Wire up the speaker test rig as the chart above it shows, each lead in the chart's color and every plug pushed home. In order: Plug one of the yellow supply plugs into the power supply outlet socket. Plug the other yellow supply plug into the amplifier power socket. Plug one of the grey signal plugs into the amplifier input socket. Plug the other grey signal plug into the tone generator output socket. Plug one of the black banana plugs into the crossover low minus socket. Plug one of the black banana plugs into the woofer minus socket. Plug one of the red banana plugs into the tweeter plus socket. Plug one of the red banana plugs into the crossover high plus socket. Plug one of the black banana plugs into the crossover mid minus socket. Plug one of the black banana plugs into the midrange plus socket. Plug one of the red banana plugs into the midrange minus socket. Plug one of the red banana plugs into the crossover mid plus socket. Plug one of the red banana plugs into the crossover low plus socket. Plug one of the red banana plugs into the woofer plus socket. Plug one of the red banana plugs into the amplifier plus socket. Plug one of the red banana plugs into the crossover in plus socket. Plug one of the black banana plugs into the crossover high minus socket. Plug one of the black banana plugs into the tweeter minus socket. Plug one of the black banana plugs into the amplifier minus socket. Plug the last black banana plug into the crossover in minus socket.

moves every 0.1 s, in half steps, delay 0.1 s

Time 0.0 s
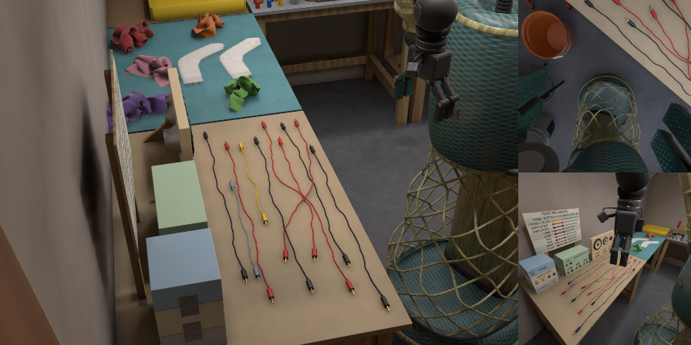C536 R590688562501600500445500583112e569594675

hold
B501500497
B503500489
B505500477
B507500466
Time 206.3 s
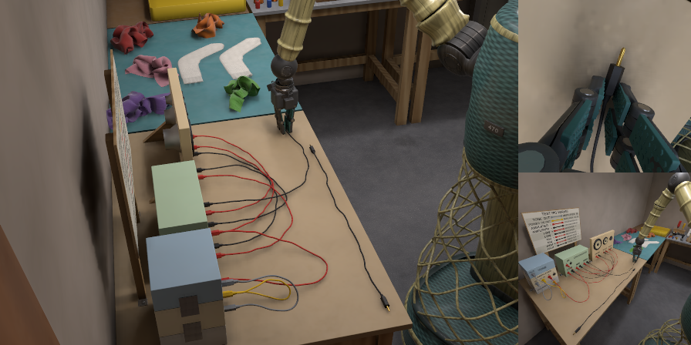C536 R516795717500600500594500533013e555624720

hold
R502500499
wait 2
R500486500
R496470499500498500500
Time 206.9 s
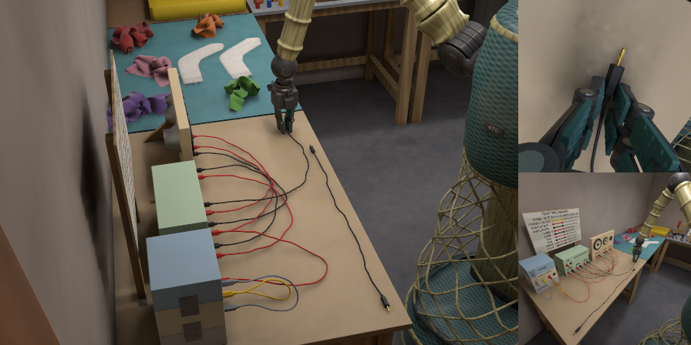C536 R516795717500600500594500533013e555624720

R487452500500490500500
R479442498503480501500
R459440496504466501500e532474509
R439444492507456502500e524486515
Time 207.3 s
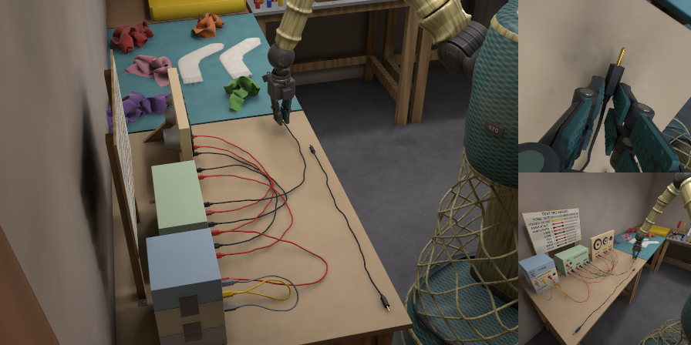C536 R512784717499600501590500543013e561618721

R424458493506448504500e509502520
R418476493506446504500e493518523
R417492491503444503500
R420500492503444503500
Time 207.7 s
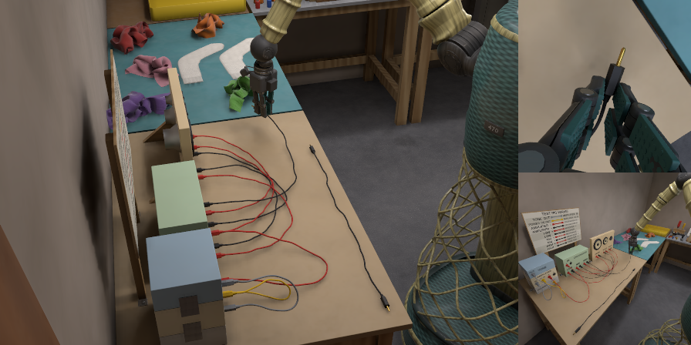C536 R495777716496600504566500575013e564618726

R424508493501446504500
R424512491501444502500e471554534
R424518491501444502500e466558526
R422524491501444502500e465566530
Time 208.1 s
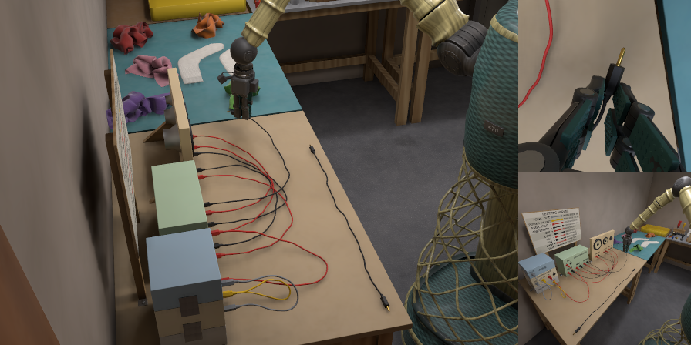C536 R478779714494600502530500596013e558629734

R424528491498448501500
R425530490498454501500
R434528492501462502500
R442522489501470502500
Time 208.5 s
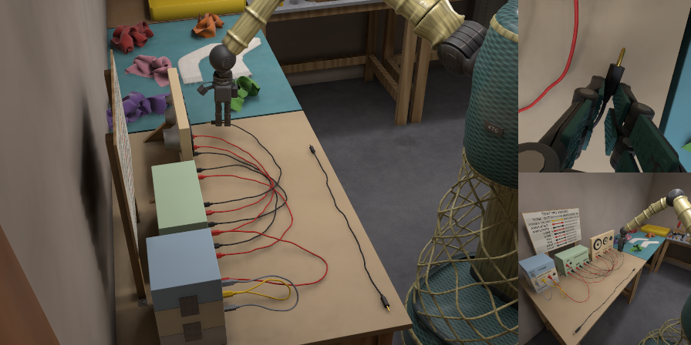C536 R461785712494600499493500600013e551645741

R454512487501480502500
R467506488501490502500
R477500488501496502500e486530502
R486496488e492526507
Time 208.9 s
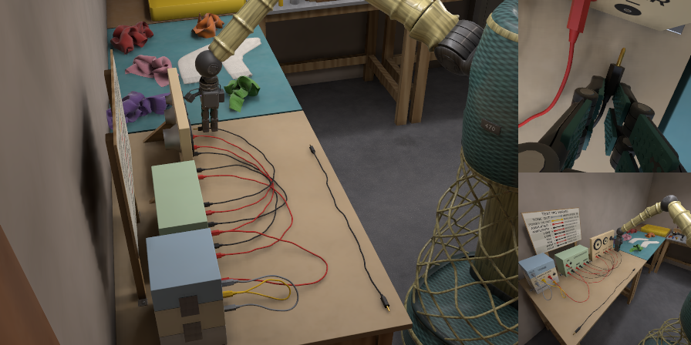C536 R450789711494600499480500598013e545654740

Re494522506
R501494491
hold
R504496494
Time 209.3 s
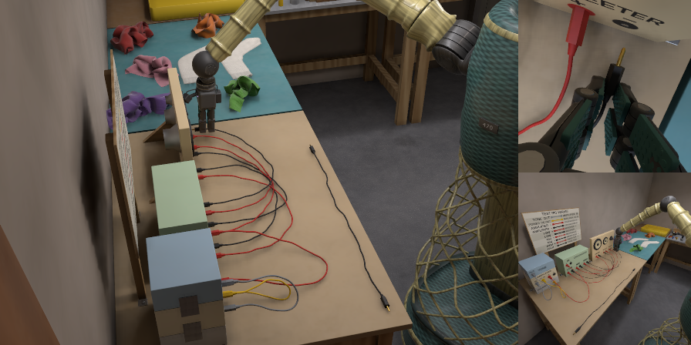C536 R449789710494600499480500598013e544654739

hold
hold
R505502496
hold
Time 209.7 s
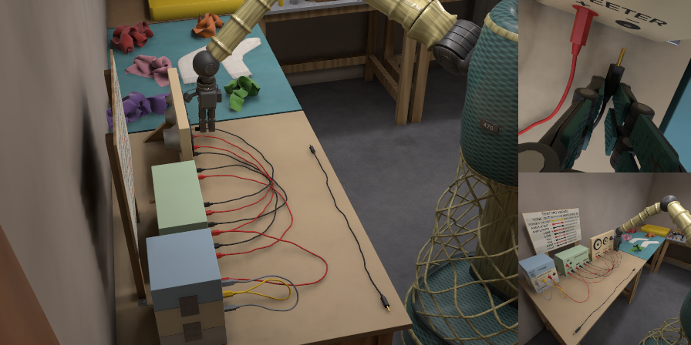C536 R449788710493600499480500598013e545653739

hold
hold
hold
hold
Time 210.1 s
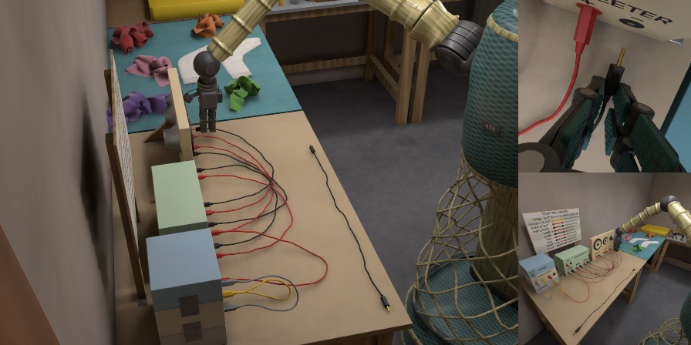C536 R450788709493600499480500598013e544654740

hold
hold
hold
hold
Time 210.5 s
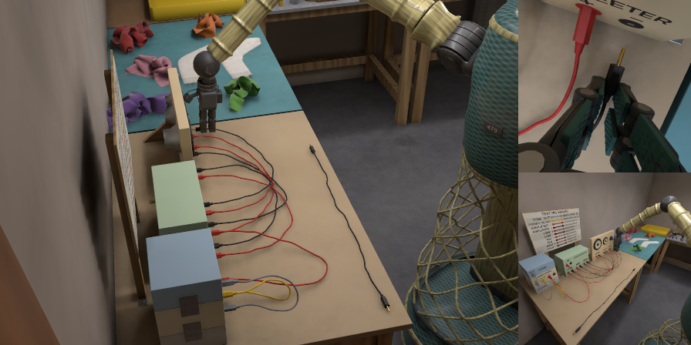C536 R450788709493600499480500598013e544656740

hold
hold
hold
hold
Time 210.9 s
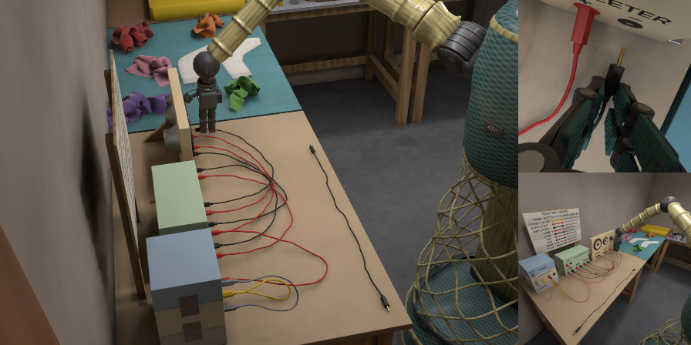C536 R449789710493600499480500598013e544657741

hold
hold
hold
hold
